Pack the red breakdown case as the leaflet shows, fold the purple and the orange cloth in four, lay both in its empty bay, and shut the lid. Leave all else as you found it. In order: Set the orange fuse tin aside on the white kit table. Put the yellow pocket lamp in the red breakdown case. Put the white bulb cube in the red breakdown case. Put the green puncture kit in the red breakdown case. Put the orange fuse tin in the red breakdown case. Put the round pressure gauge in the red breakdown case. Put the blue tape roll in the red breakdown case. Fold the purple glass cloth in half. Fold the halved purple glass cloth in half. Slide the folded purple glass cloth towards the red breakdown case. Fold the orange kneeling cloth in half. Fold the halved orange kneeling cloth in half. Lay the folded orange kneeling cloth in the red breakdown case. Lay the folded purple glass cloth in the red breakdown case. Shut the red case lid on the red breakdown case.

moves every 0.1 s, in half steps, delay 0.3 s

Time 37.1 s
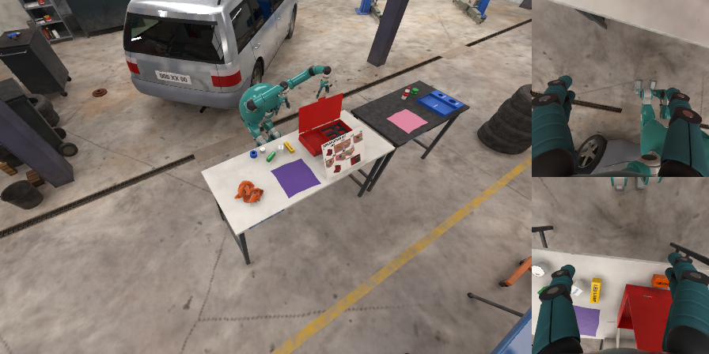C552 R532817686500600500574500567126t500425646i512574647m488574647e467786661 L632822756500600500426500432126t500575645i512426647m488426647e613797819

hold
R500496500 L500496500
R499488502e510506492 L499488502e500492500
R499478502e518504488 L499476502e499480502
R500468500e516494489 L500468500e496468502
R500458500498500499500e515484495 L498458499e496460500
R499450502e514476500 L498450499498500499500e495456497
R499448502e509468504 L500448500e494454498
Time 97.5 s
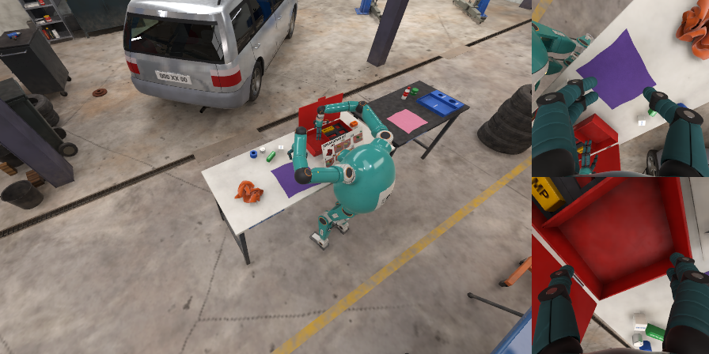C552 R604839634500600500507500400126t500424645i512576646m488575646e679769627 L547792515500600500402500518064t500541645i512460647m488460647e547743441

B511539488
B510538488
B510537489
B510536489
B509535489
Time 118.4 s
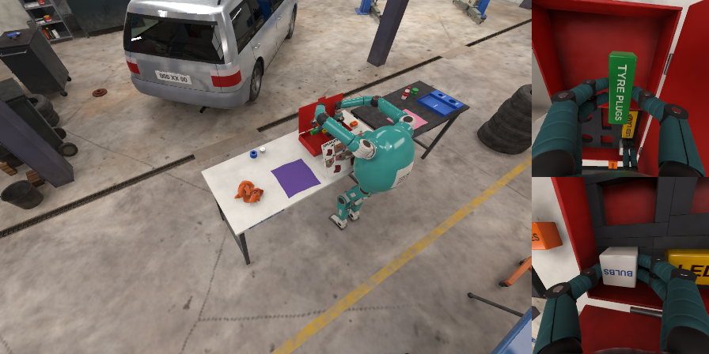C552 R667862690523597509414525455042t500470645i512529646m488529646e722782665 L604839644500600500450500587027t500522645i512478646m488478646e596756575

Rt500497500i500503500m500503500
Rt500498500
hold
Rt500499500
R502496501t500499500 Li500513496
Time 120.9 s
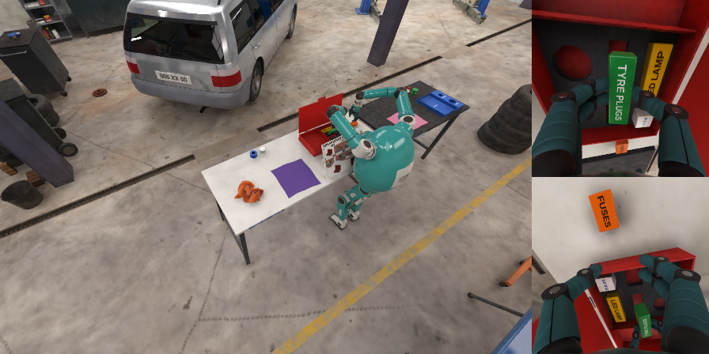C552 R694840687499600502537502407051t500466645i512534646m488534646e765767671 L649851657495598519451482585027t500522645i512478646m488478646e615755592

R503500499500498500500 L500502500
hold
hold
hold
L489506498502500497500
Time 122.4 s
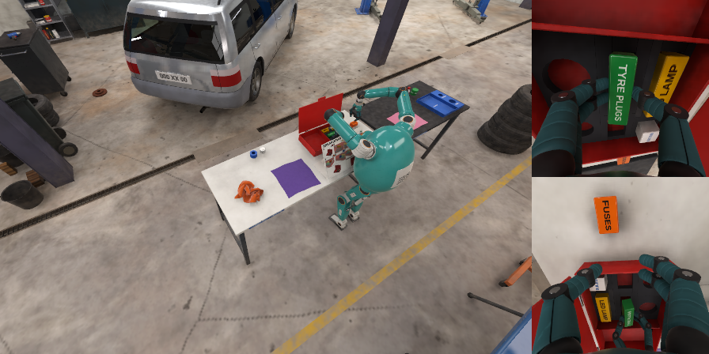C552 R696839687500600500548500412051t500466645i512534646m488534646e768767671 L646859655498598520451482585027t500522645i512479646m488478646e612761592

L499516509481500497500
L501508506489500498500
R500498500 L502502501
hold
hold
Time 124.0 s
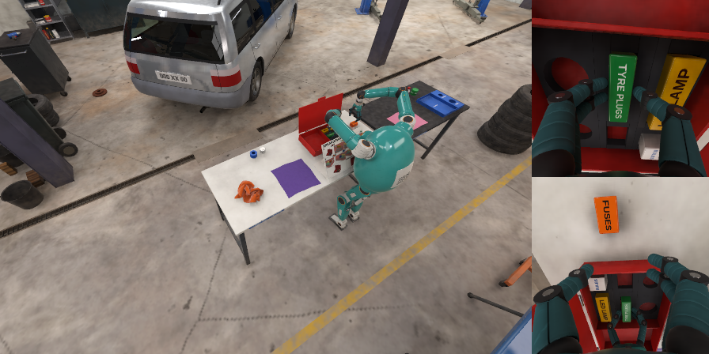C552 R696839687500600500548500412075t500453645i512546646m488546646e768767671 L645863657502600501450500587037t500528646i512474646m488474646e616770597

hold
L500496500
L500476500
L500454500
L494438498500498500500e494456487
L483432494501492498500e487452480
L459432486503476495500
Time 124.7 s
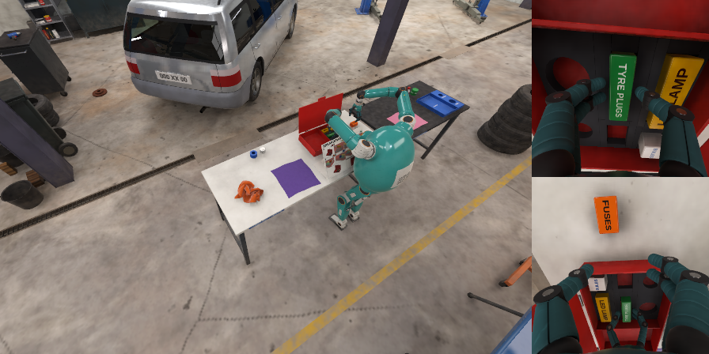C552 R696839687500600500548500412076t500453645i512546646m488546646e768767671 L645861657502600501450500587041t500530646i512472646m488472646e616769596

L433434478505460492500
L416436472507452490500
L414436471508452491500
L414436471508452491500
R503500502 L416436472509452494500
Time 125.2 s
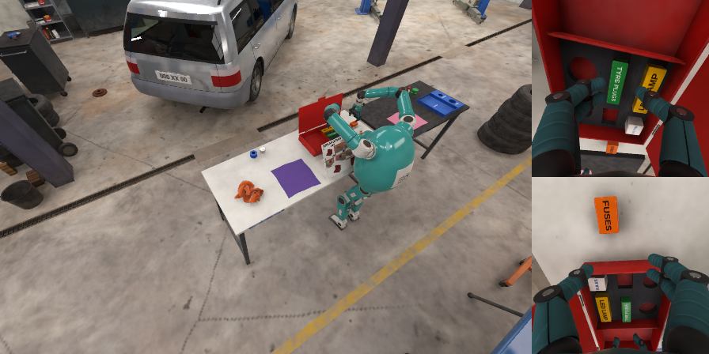C552 R696839687500600500548500413076t500453645i512546646m488546646e768766670 L637843654505600505436500577041t500530646i512472646m488472646e608757588

R519500519 L416438472510452495500
R536500540 L417438470510452495500
R555502559 L419438471509452497500
R562506566e532500495 L425442473509456497500e486470436
R543520547 L441454481508466498500e491478451
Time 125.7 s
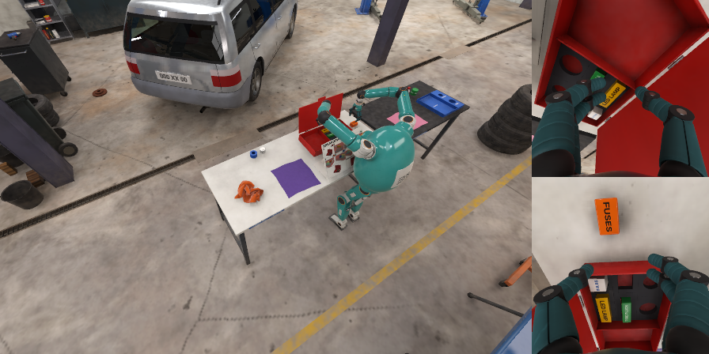C552 R697839688500600500549500413076t500453645i512546646m488546646e769767670 L614826646507598517409500541041t500530646i512472646m488472646e595746566

R517530521 L459470486504476500500e495488468
R504524505500500500500 L478482493502488501500
R502512501 L491494496500496500500
L497498501500498500500
hold
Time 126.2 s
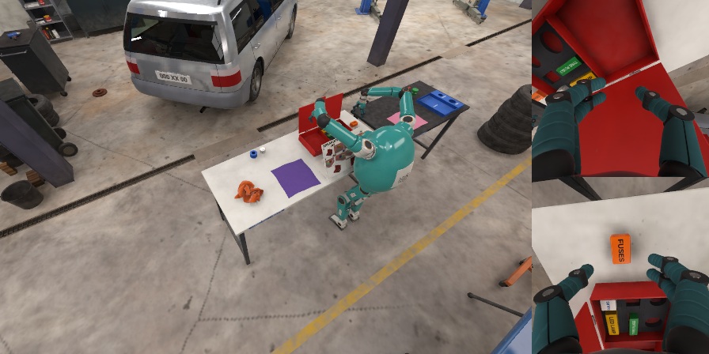C552 R708843701500600500548500412076t500453645i512546646m488546646e775768669 L597812639502596527400500506041t500530646i512472646m488472646e591740551

L500500500
hold
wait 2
R498520499t500506500i500495500m500495500
R497540498
R497550498500498500500i500495500m500495500
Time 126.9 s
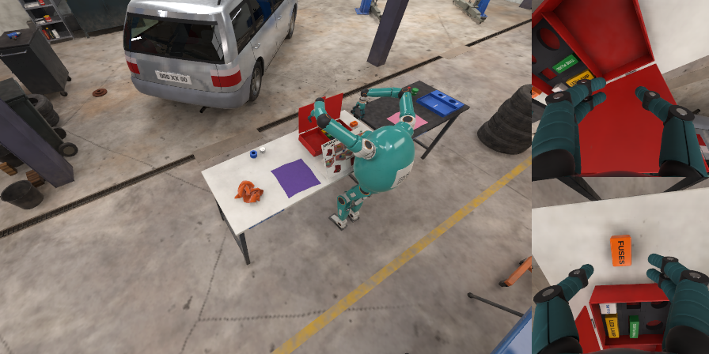C552 R709845701500600500548500412076t500453645i512546646m488546646e775769670 L596812639501596527400500504041t500530646i512472646m488472646e590740550

R497550501i500498500m500498500
R498550499t500507500i500494500m500494500
R499548497t500503500i500498500m500498500
R500542500t500508500i500493500m500493500
R500538500t500498500i500501500m500501500
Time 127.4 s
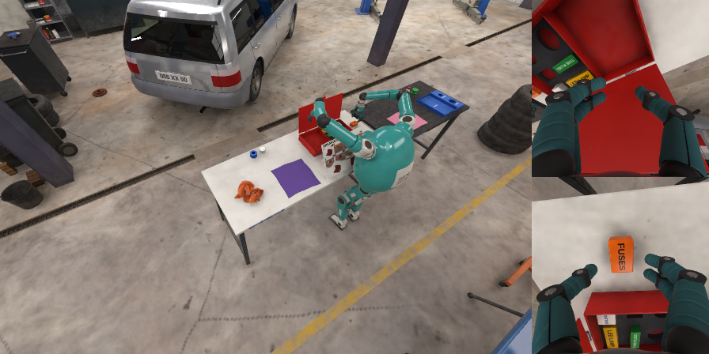C552 R708854701500600500549500413065t500459645i512541646m488541646e773773671 L596812639501596527400500504041t500530646i512472646m488472646e590740550

R500524500i500501500m500501500
hold
hold
hold
Rt500504500i500496500m500496500
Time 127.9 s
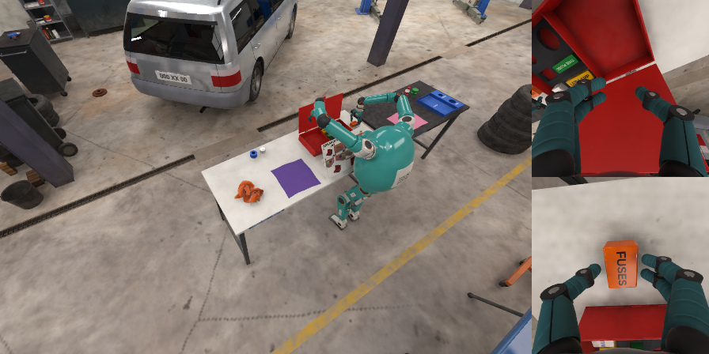C552 R708865700500600500549500413058t500462645i512538646m488538646e771779671 L596812639501596527400500504041t500530646i512472646m488472646e590740550

Rt500512500i500488500m500488500
hold
Rt500507500i500493500m500493500
Rt500504499i500497499m500497499
Rt500510498i500493499m500493499
Rt500516495i500488497m500488497
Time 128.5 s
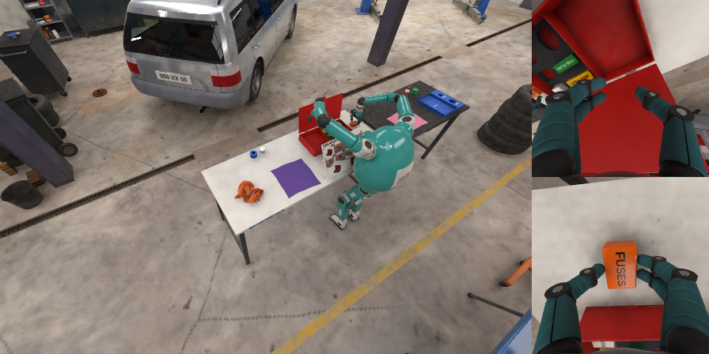C552 R708865701500600500549500413042t500470645i512529647m488530646e772779671 L596812639501596527400500504041t500530646i512472646m488472646e590740550

hold
Rt500516495i500487497m500487497
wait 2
R500476500
R498450499e506470499
R491432492e505460496
R481426481503500499500
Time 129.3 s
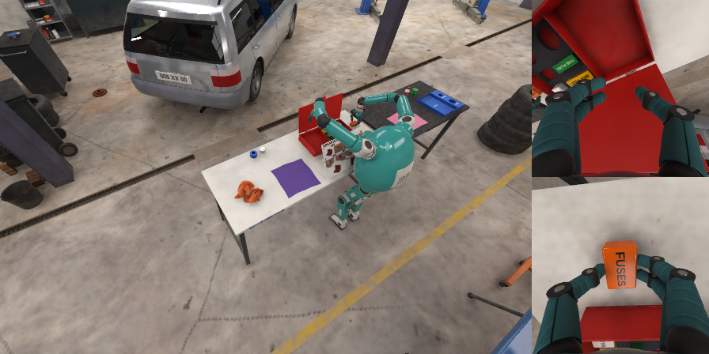C552 R708865701500600500549500413039t500472645i512528646m488528646e772779671 L596812639501596527400500504041t500530646i512472646m488472646e590740550

R460418469507500500500
R445424453508500498500
R431430441508500498500
R426444438511500498500e448468502
R422482433511500498500e433482504
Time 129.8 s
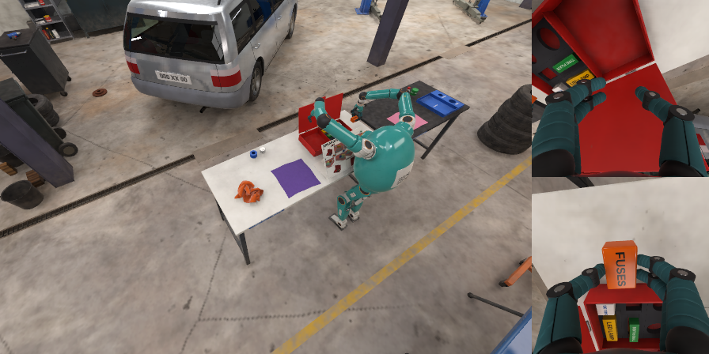C552 R704847697500600503549503413038t500472645i512528646m488528646e772770670 L596811639501596527400500504041t500530646i512472646m488472646e590740550

R420516432510500499500e423500505
R431542441508500498500e426516504
R443552451507500500500e433524504
R463556469504500500500e455528504
R484554485e476528504
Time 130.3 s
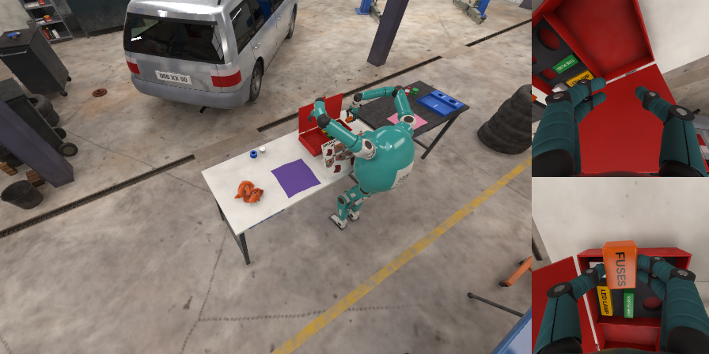C552 R684838679501599513549510414038t500472645i512528646m488528646e757764671 L596812639501596527400500504041t500530646i512472646m488472646e590740550

R495546497
R500540500
R500526500
R500510500
hold
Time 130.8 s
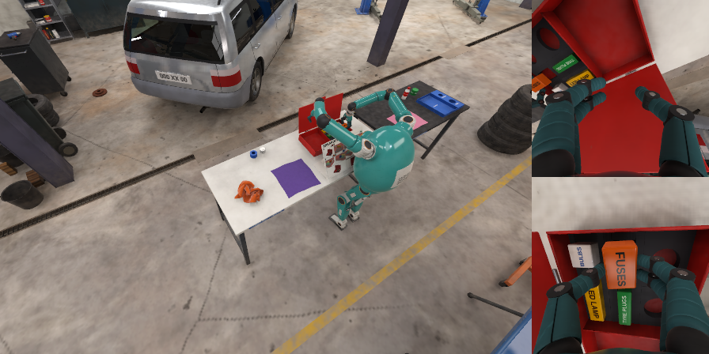C552 R676852672502599516549513414038t500472645i512528646m488528646e746771672 L596812639501596527400500504041t500530646i512472646m488472646e590740550

hold
R498508499501502498500
R494516498501504498500
R494520498501502498500
R497518498
R498512492
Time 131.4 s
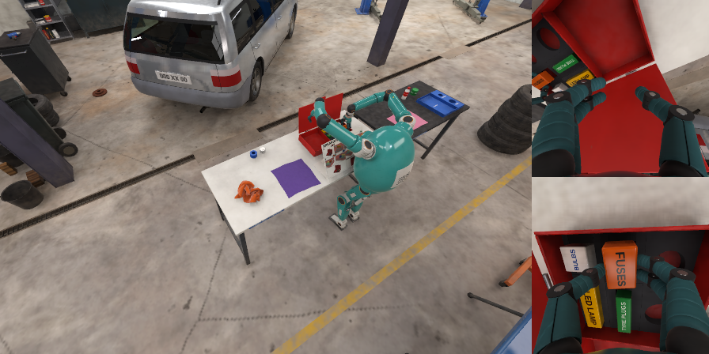C552 R675856672502599516549513414038t500472645i512528646m488528646e745773672 L596812639501596527400500504041t500530646i512472646m488472646e590740550

R496506488
R497504491498500499500
R498504496494500501500
R499510502484500502500
R500514507477500502500
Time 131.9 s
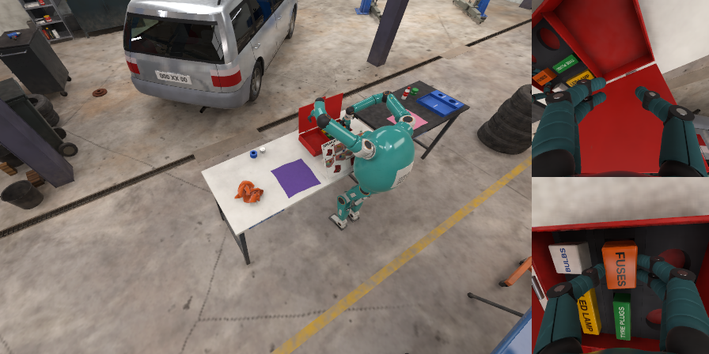C552 R674860670503599517548514413038t500472645i512528646m488528646e742776672 L596812639501596527400500504041t500530646i512472646m488472646e590740550

R502516508479500503500
R502512508484500502500
R501506506492500502500
hold
hold
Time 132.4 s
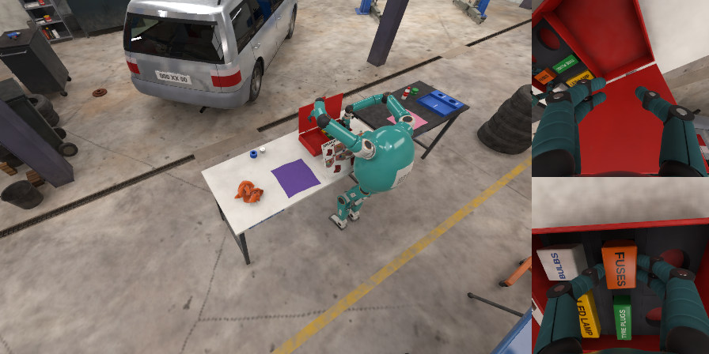C552 R675862672502600504548503412038t500472645i512528646m488528646e744779672 L596812639501596527400500504041t500530646i512472646m488472646e590740550

R500500500
Rt500512497i500490498m500490498
Rt500504499i500497499m500497499
Rt500499500i500501500m500501500
Rt500498500i500502500m500502500
Rt500497500i500503500m500503500
Rt500496500i500504500m500504500
Rt500495500i500504500m500504500
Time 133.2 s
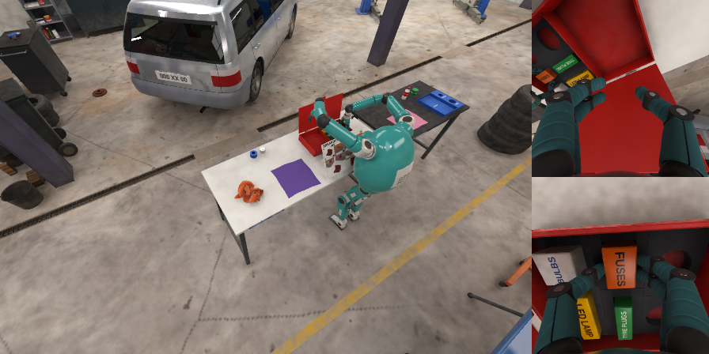C552 R675863672501600500548500412041t500471645i512529646m488529646e745780672 L596812639501596527400500504041t500530646i512472646m488472646e590740550

hold
Ri500502500m500502500
hold
hold
hold
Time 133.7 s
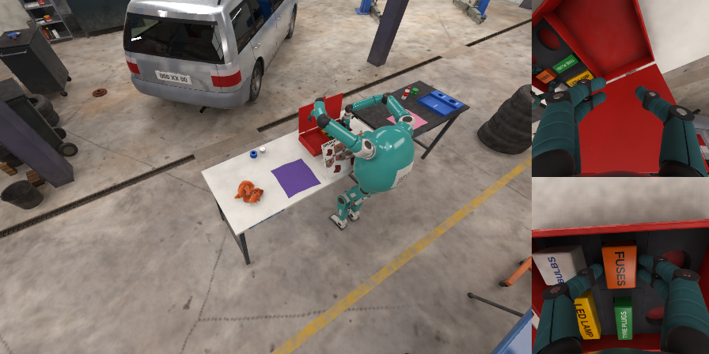C552 R675863672501600500548500412051t500465645i512533646m488533646e745780672 L596812639501596527400500504041t500530646i512472646m488472646e590740550

R500496500
R500476500
R499454502
R497436501e504462498 L500500500
R493428503500506500500e502458497
R479416510497520505500e499458494
R469408515495532508500
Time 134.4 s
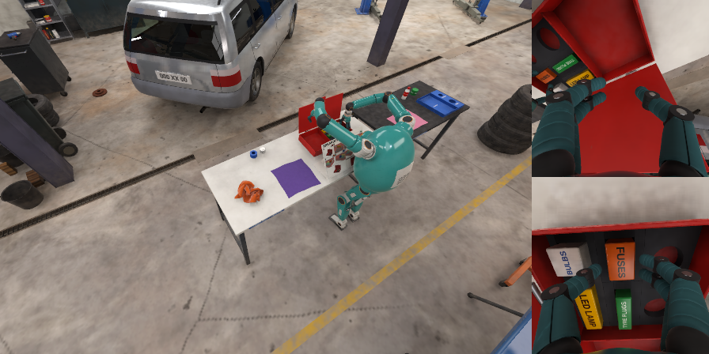C552 R675856672501600500548500412052t500465645i512534646m488534646e746778672 L596812639501596527400500504041t500530646i512472646m488472646e590740550

R461400520496538509500
R460400522498542511500
R458402521500540512500
R461406520500538512500e482458488
R469426515499532509500e484462487
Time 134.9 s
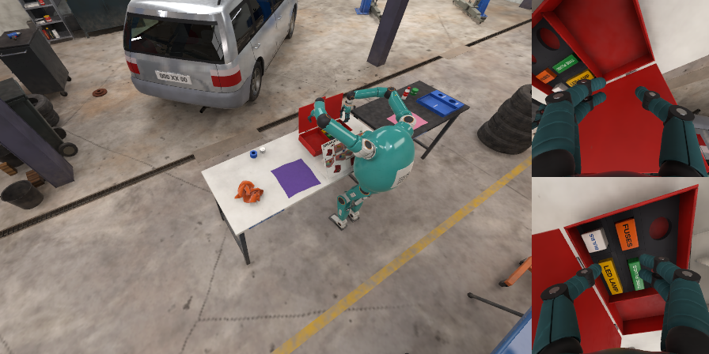C552 R667832676495600498525500403052t500465645i512534646m488534646e745767671 L596812639501596527400500504041t500530646i512472646m488472646e590740550

R479446510500522507500
R490474505501510503500
hold
hold
hold
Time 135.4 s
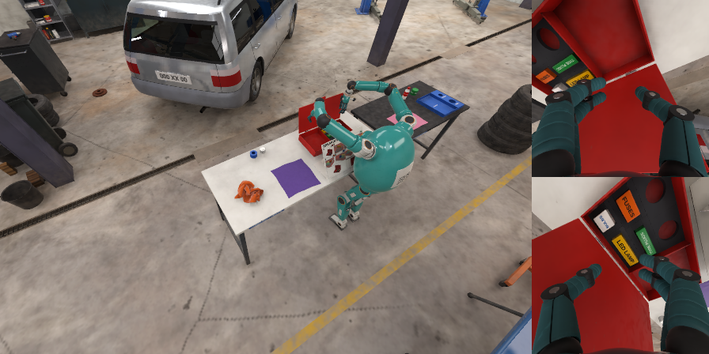C552 R659812680486599500496500400052t500465645i512534646m488534646e741757668 L596812639501596527400500504041t500530646i512472646m488472646e590740550

hold
B500501500
B500503500
B500505500
B500507500
B500509500
B500511500
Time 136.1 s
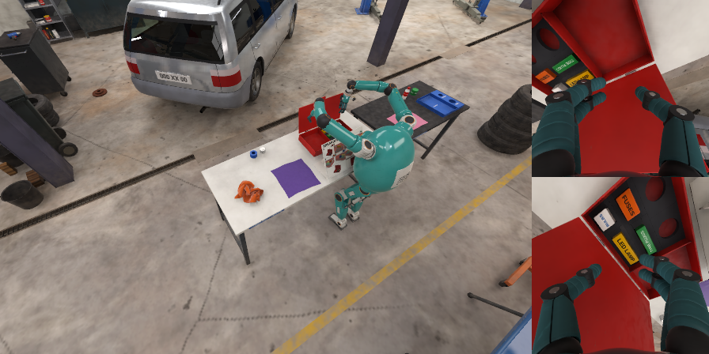C552 R658812680486599501496500400052t500465645i512534646m488534646e740757667 L595812638501596527400500504041t500530646i512472646m488472646e590740550

B500513500
B500515500
B500517500
B500519500
B500520499
